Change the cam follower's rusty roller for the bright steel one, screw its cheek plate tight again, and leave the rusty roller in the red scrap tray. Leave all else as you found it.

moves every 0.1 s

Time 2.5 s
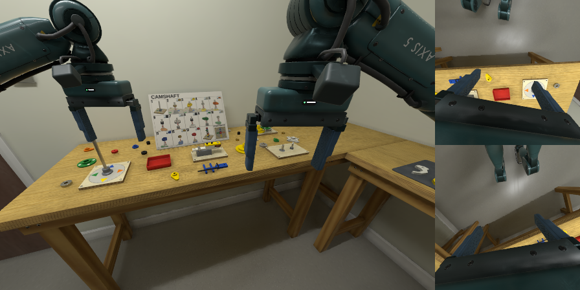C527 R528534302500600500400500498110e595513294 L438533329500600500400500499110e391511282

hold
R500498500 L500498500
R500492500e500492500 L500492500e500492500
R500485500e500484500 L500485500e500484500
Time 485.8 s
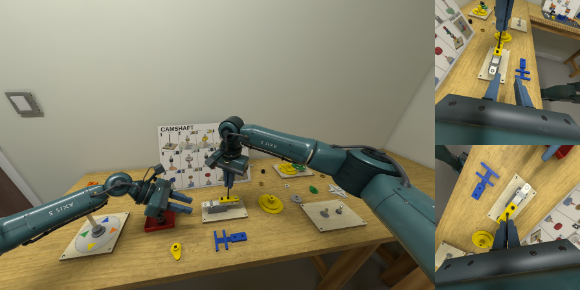C527 R510596351500600501414499551004e574550312 L478603336584553512514500401030e381574274

R500503499500502500500
R499503499500505500500
R499503500499507500500
R499502500499508500500
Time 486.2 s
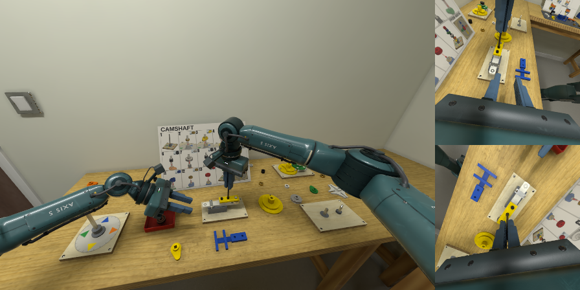C527 R509597351500600501419500558004e574551312 L478603336584553512514500401030e381574274

R500498500501497500500
hold
hold
hold
hold
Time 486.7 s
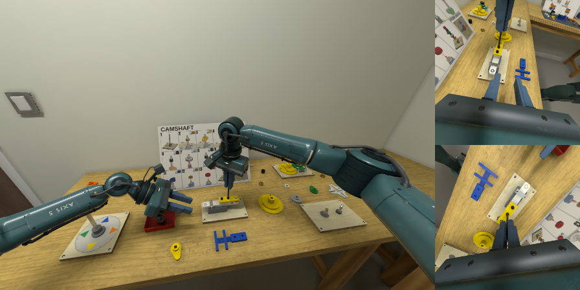C527 R510596351500600502416499555004e574550312 L478603336584553512514500401030e381574274

R500500500
R500502500
R500503500
R500504500
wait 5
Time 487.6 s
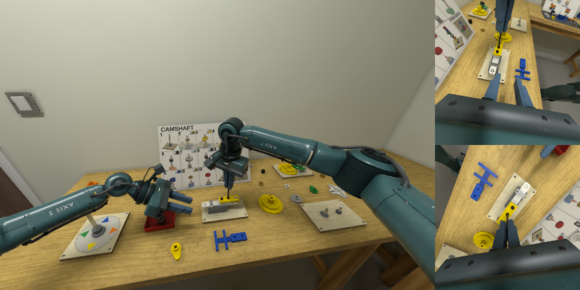C527 R510597351500600502416499555004e574551312 L478603336584553512514500401030e381574274

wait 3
R500504500
hold
R500505500
hold
R500505501499504500500
R500506501499511500500
R500506500500516500500
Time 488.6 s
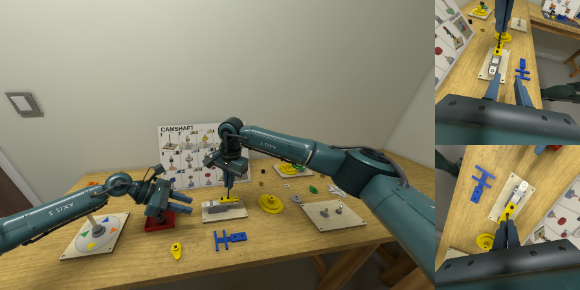C527 R510597351501600502423499563004e574551312 L478603336584553512514500401030e381574274

R501505500500518500500
R501505500500518500500
R501505500500518500500
R501506500500518500500
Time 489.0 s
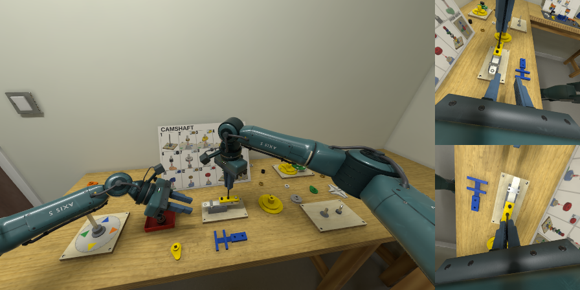C527 R510597351500600502442499582004e574551312 L478603336584553512514500401030e381574274

R501506500499518500500
R501505500499518500500
R501505499500518500500
R501506499500517500500
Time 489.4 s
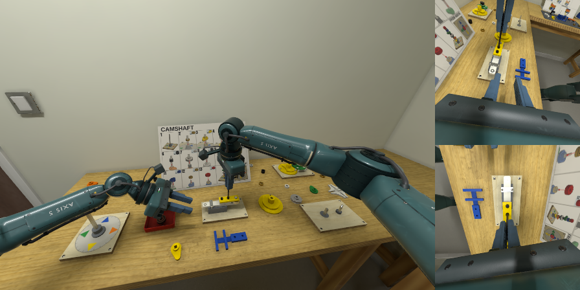C527 R510597351500600502466498594004e574551312 L478603336584553512514500401030e381574274

R501506500499518500500
R500505500499518499500
R500505500499518499500
R501506500499518500500
